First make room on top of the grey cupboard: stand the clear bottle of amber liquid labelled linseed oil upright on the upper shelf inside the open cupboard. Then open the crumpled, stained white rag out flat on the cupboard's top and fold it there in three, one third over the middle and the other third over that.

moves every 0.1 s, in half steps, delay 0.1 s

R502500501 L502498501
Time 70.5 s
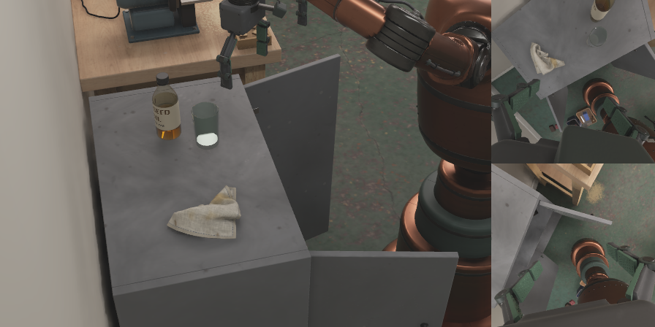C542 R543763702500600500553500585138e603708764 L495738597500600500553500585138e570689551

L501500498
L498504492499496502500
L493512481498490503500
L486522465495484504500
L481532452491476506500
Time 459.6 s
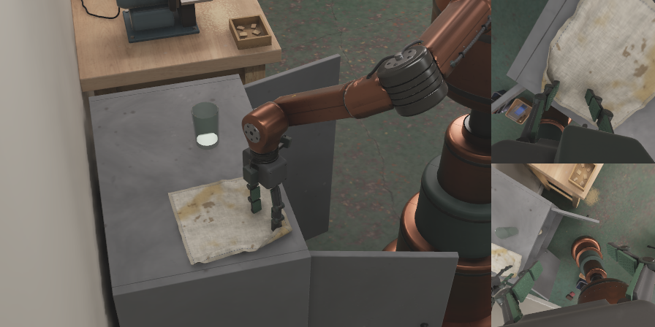C542 R543713702500600500553500585138e606666759 L506814558501600498439502579073e573697528

L508506491498500499507
L509506489
L507506493498500499506
L508506491
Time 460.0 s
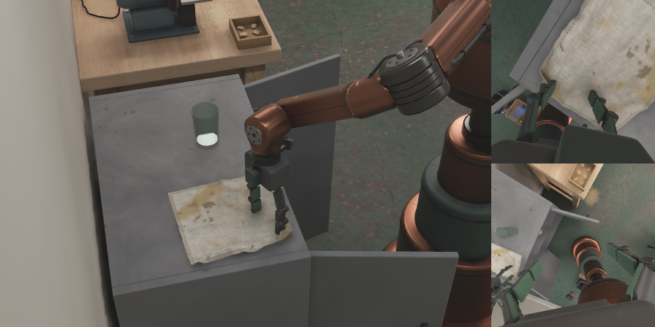C542 R543713702500600500553500585138e606666759 L507815557501600498439502579087e573696527

L507506493500500500506
L508506491
L507506493499500497505
L509506494
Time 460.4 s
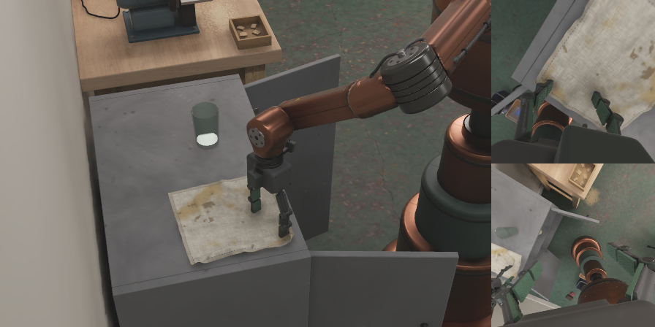C542 R543713702500600500553500585138e606666759 L508815555501600498439502579099e574696527

L506504494498500499505
L509506494
L507504493500500500504
L507506493
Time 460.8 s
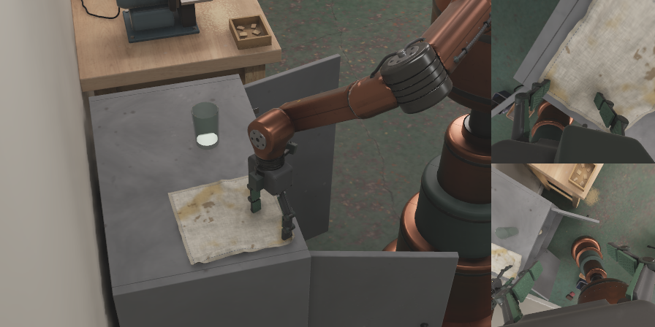C542 R543713702500600500553500585138e606666759 L509816554501600498439502579109e574695527

L506504494498500499504
L506506494
L505504496498500499504
L506506494
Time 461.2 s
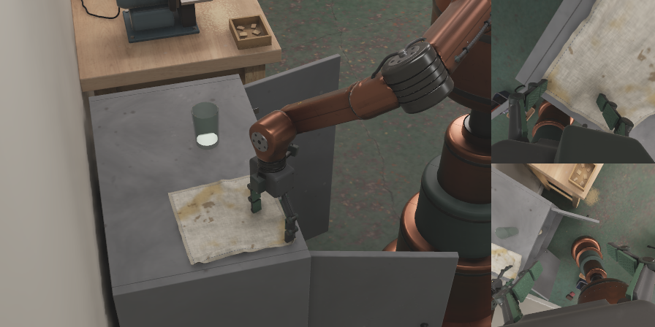C542 R543713702500600500553500585138e606666759 L510817553501600498439502579119e575695526

L505504496500500500504
L506504494
L503502495500500500503
L505502496
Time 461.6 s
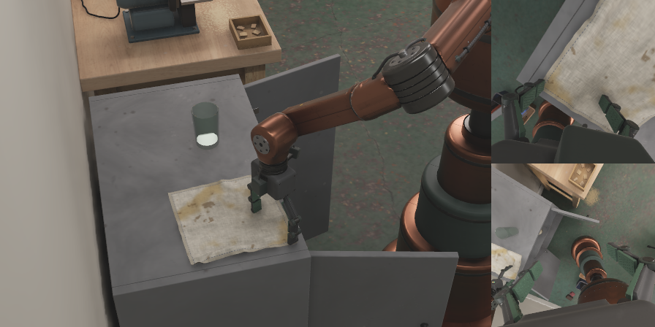C542 R543713702500600500553500585138e606666759 L511817552501600498439502579128e575695526

L503502499
L503502499
L503504499
hold
hold
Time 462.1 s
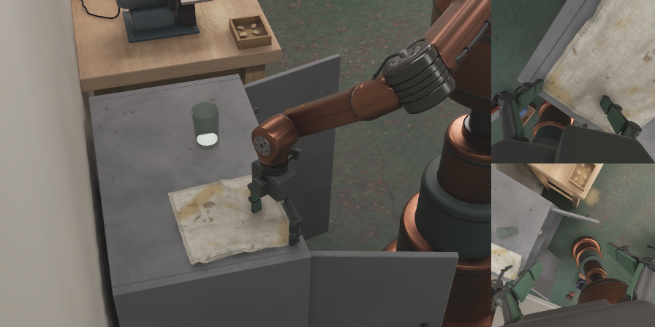C542 R543713702500600500553500585138e606666759 L511818552501600498439502579127e575695526

L502498501
L502492501498500499497
L502482501498500499496
L503472499498500499490
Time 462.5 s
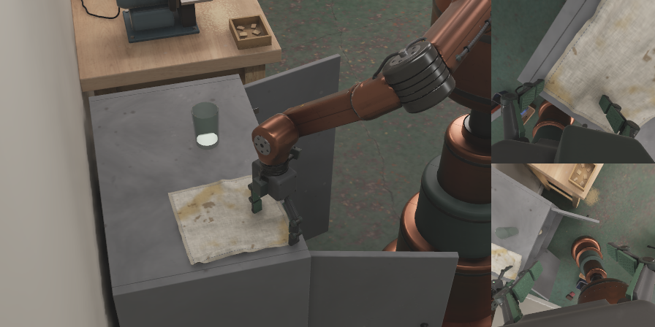C542 R543713702500600500553500585138e606666759 L511817552501600498439502579123e575694526

L500464500500502500490
L498460499500504500483
L492462495500508500500
L486466489501512498478
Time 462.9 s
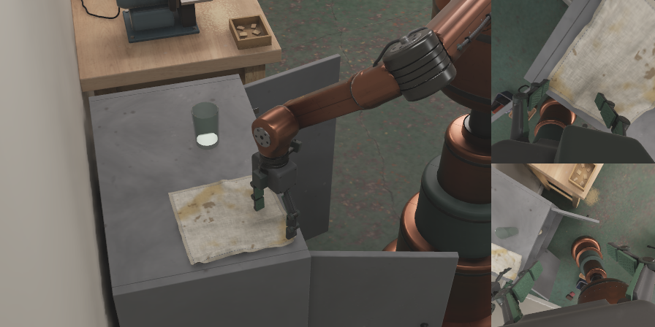C542 R543713702500600500553500585138e606666759 L510809552501600498442502581096e574687527

L478472482501514498500
L473476476500516500480
L470482472500514500500
L472486470500514500480
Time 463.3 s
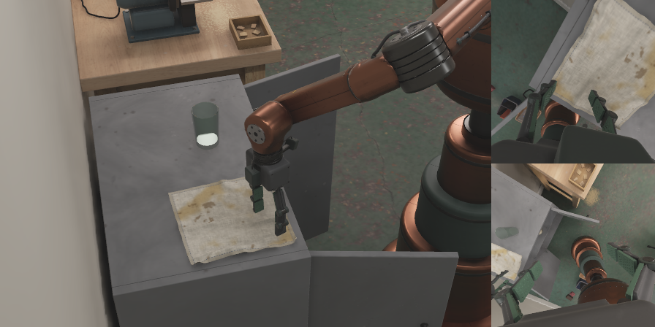C542 R543713702500600500553500585138e606666759 L506806548501600498448502586072e574685528

L473490468500514500500
L471492467500516500479
L471496467500516500500
L473500468502516501480
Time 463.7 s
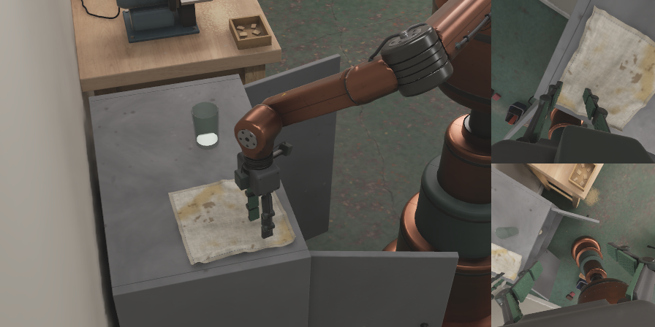C542 R543713702500600500553500585138e606666759 L501804542501600499457502590044e573688528

L473502468502514501500
L473502468500514500489
L474506470500516500500
L475508472499516502500
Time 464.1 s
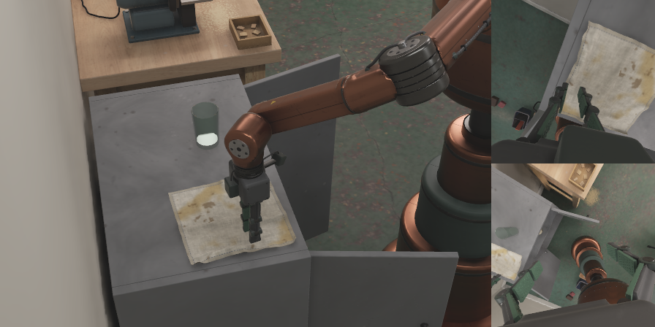C542 R543713702500600500553500585138e606666759 L496805536501600500465501594027e573693528

L482514477499514502500
L485518483499512502500
L490526489
L494528494
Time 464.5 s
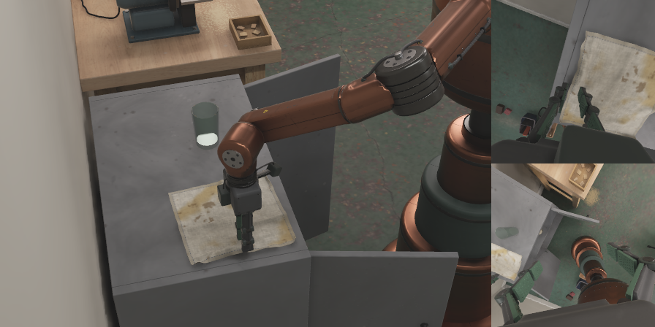C542 R543713702500600500553500585138e606666759 L493808533501600500473501596027e572699529

L499526497
L500520500
L500510500
hold
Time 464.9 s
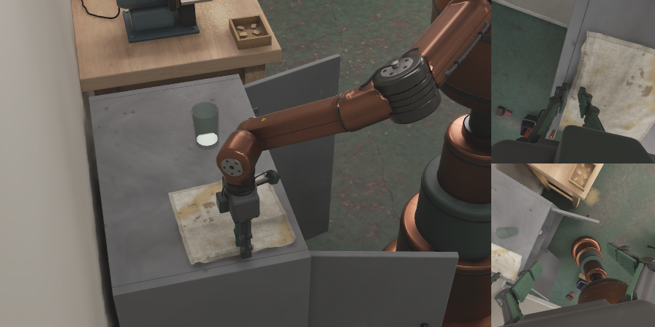C542 R543713702500600500553500585138e606666759 L492813532501600499473501596027e571703529

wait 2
L502500501
L501504503
L500508504
L500508504
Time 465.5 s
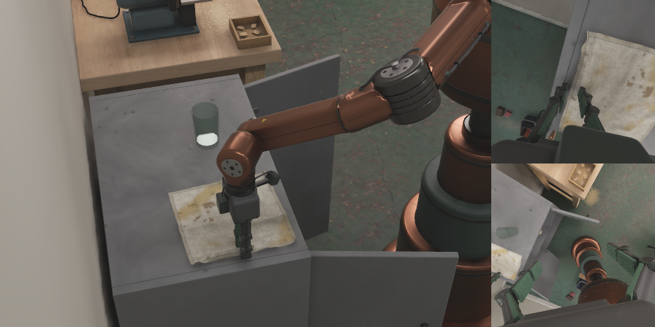C542 R543713702500600500553500585138e606666759 L492813533500600499473501596027e571704529

L501508503
L501506503
L502508501
L502506501
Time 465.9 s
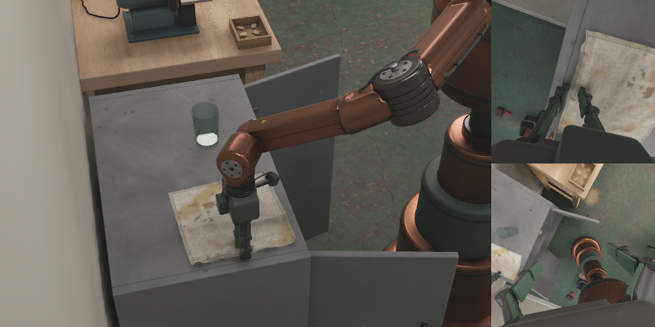C542 R543713702500600500553500585138e606665759 L492814533500600499473501596027e571705529

L502506501500500500495
L501506503
L501504506500500500491
L501504506
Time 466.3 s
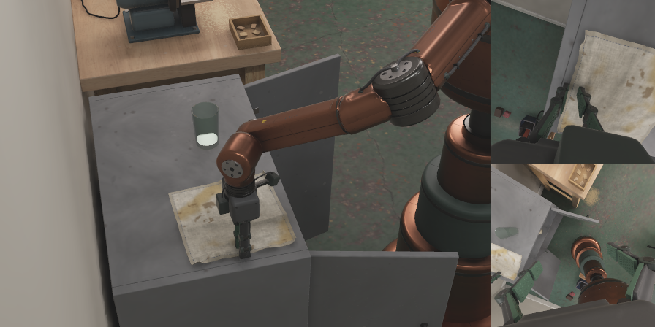C542 R543713702500600500553500585138e606666759 L492814533500600500473500596020e571705529

L500504507498500499495
L500504507
L500504507500500500497
L500504507500500500500
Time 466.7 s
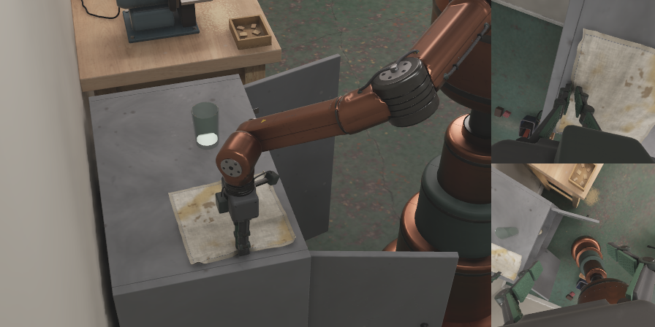C542 R543713702500600500553500585138e606666759 L492814534500600499473501596009e571705530

L500502507500500500497
L500504507
hold
hold
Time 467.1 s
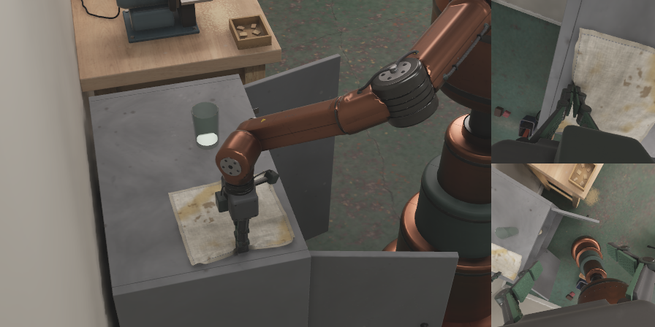C542 R543713702500600500553500585138e606666759 L492814535500600499473501596002e571706530

L501504503
L502504501500500500514
hold
L503506499500500500497
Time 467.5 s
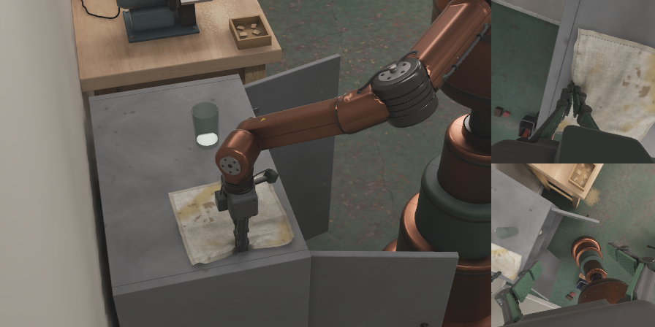C542 R543713702500600500553500585138e606666759 L491814536500600499473501596008e571706530

L502506501500500500494
L502506501500500500492
L503506499500500500497
hold
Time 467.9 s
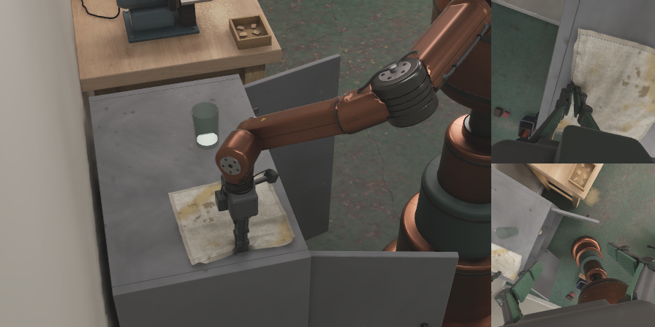C542 R543713702500600500553500585138e606666759 L491814536500600499473500596007e571706530

hold
hold
hold
L502496501499500497500
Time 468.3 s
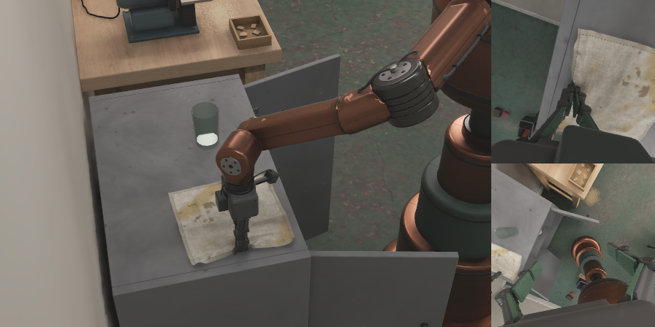C542 R543713702500600500553500585138e606666759 L491814536500600500473500596002e571706530

L501486503
L498470506498500499505
L497456512500500500500
L498448522500500500497
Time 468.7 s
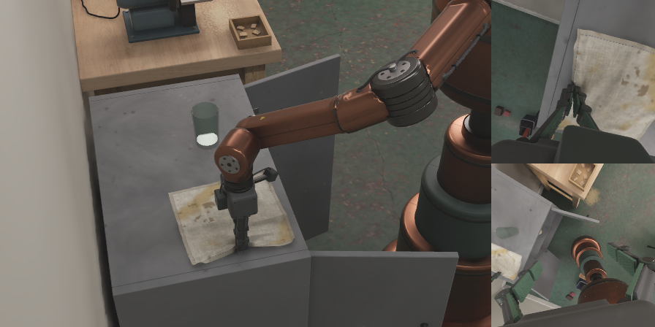C542 R543713702500600500553500585138e606666759 L491812536501600499473501596004e571703530

L495448535
L488454545497500498500
L483464553492500497505
L481474559490502496500
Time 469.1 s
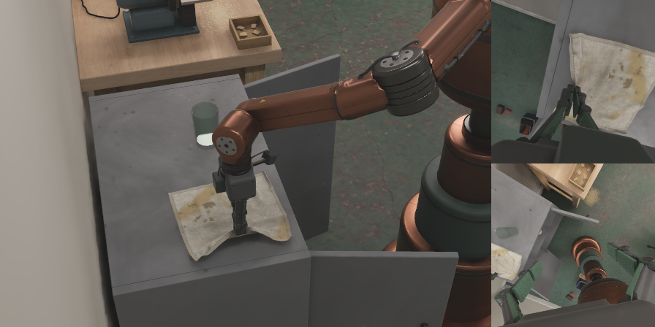C542 R543713702500600500553500585138e606665759 L490803543501600498473502596003e569699530

L485484561488500497497
L487492558484500495500
L503498499500500500504
hold
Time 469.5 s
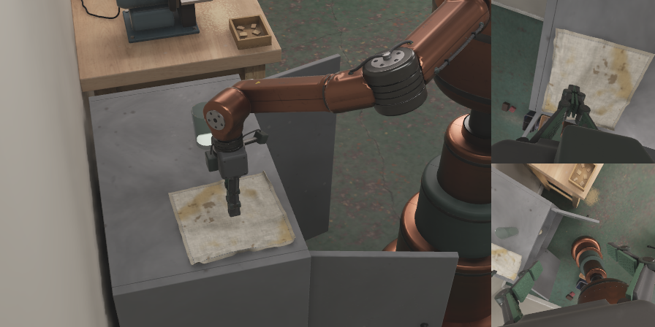C542 R543713702500600500553500585138e606665759 L487801553504599491473510596000e565703534

L508500469
hold
L501500498
L502500501500500500518
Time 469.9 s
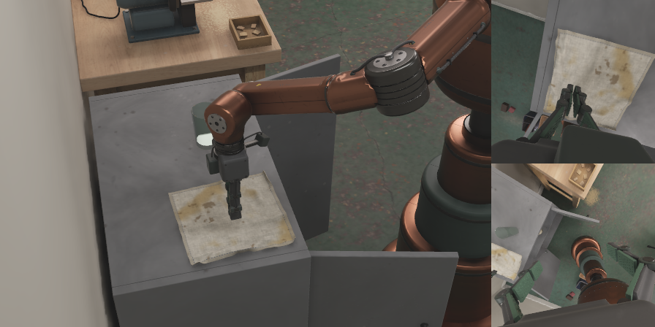C542 R543713702500600500553500585138e606665759 L488801549502600494473506596004e567701532

L503498499
L503496499
L503494499
L500492500
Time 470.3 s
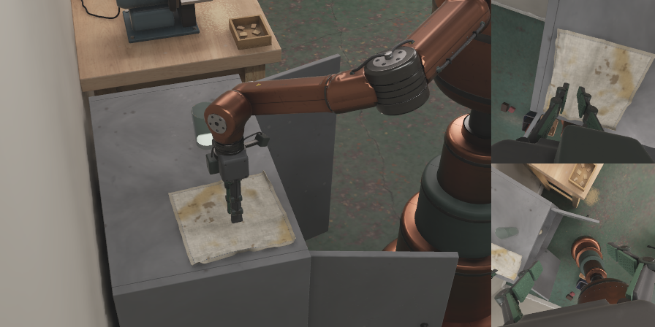C542 R543713702500600500553500585138e606666759 L488801549502600494473506596022e567700532

L499488502
L500484500
L502480501
L502474501
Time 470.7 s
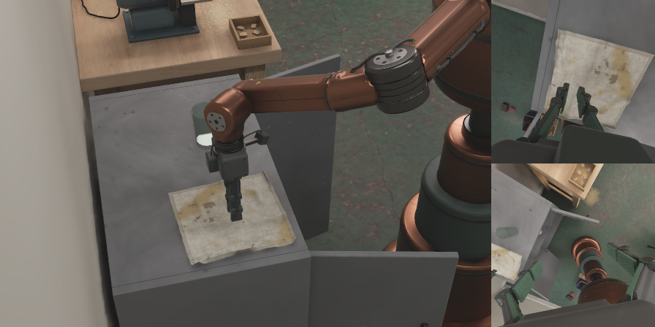C542 R543713702500600500553500585138e606666759 L488799549502600494473506596022e567698532

L502466504
L501458506
L501448506
L498438503
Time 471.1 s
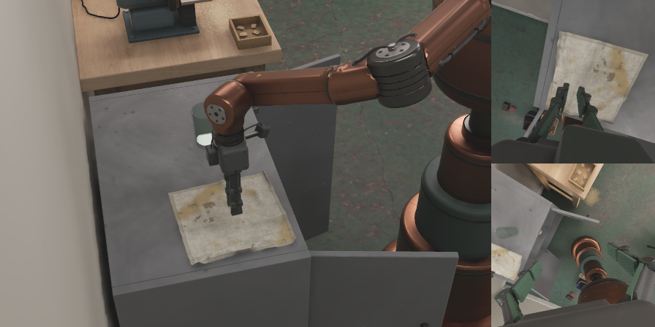C542 R543713702500600500553500585138e606666759 L488791549502600494473506596022e568693531

L500430504
L498426503
L501432503
L502442504
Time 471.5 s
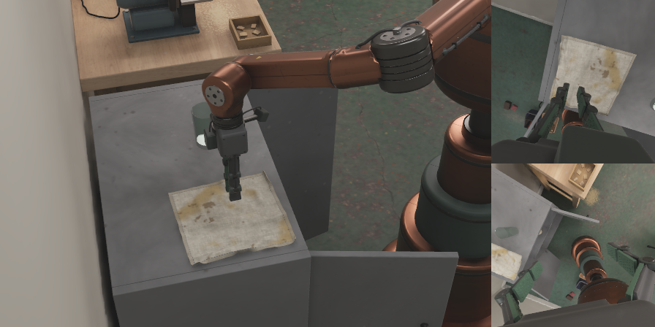C542 R543713702500600500553500585138e606666759 L487781550502600494473506596022e568684531

L502462504
hold
hold
L500498500
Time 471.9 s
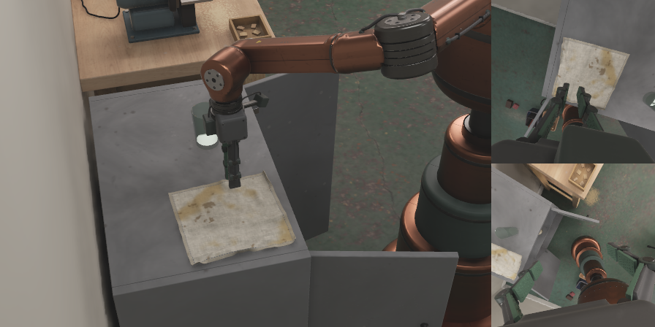C542 R543713702500600500553500585138e606666759 L487775550502600494473506596022e569681532

hold
L502498501500500500509
L502500501500496500500
L503504502500492500517
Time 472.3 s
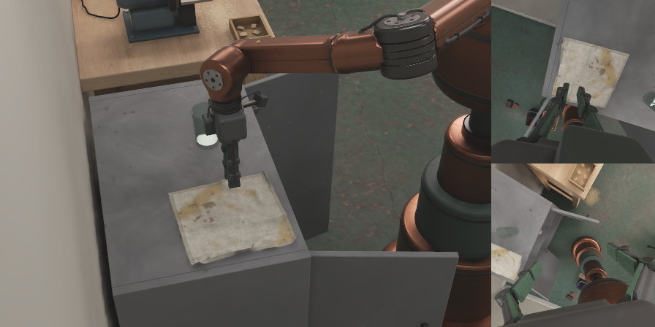C542 R543713702500600500553500585138e606666759 L487774550502600494473506596028e569681532

L502512504502484501500
L500518507502478501511
L499524509501470503500
L498528511501464503510
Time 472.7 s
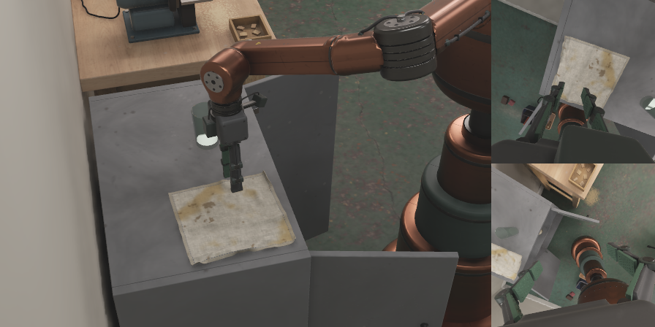C542 R543713702500600500553500585138e606666759 L487777551503600495463505593049e568684532

L500530512501462503500
L501530513502460501511
L501530513503460502500
L501530510502460504511
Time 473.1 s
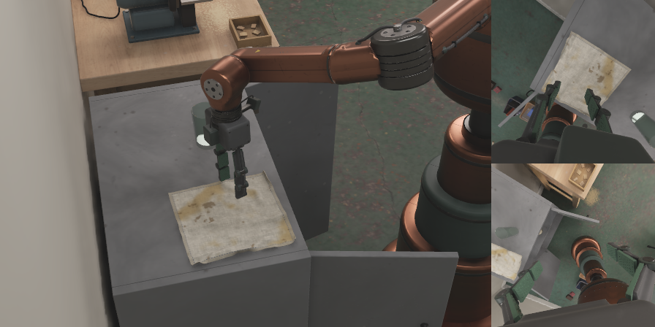C542 R543713702500600500553500585138e606666759 L487783553503600497440504580066e568688532

L501532510502460504500
L501532513501462503510
L500530512501462503500
L500530512501460503510
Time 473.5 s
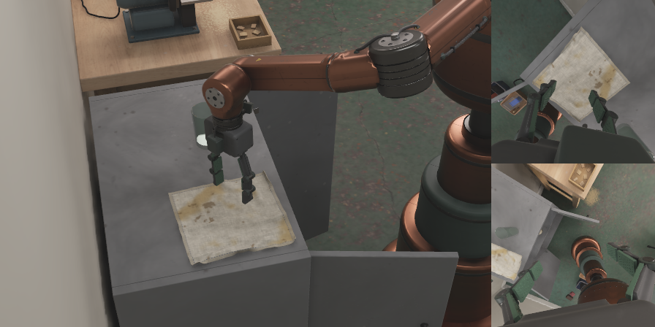C542 R543713702500600500553500585138e606666759 L487789555501600498423502563085e567692532

L500530512503460502500
L500530512503460502511
L499530513501460503500
L499530513501460503508
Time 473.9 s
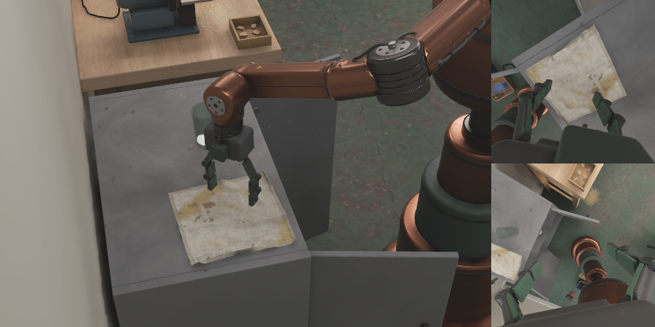C542 R543713702500600500553500585138e606666759 L487794556501600500411501545104e567697532

L500528514501460503500
L500528514500462500500
L500524514500462500500
L500524514500462500500
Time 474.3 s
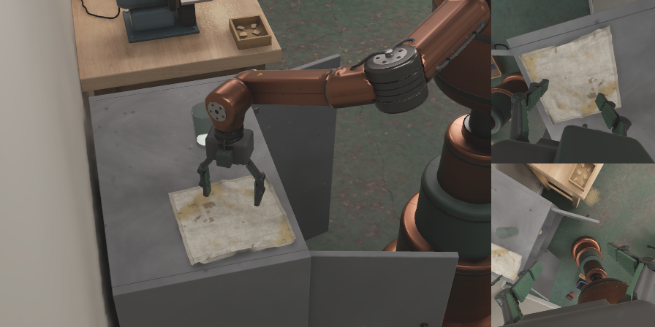C542 R543713702500600500553500585138e606666759 L487799559500600500402500522110e566701533

L500524514500460500500
L502528515500460500500
L503532514500460500500
L502534511499462502500
